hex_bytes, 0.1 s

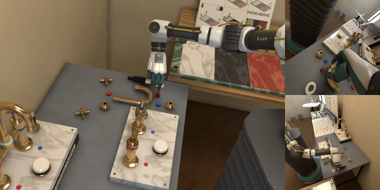R 142 855 986, 0 100 0, 0 0 -100, 19, tips 15 23 125, 15 71 126, 6 44 74, -10 40 66, -21 39 59. Base. Camera 938, 6 69 73, 100 -8 0

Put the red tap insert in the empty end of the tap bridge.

800800800800800800CB4800800800800800800800800800800800800800800800800800800
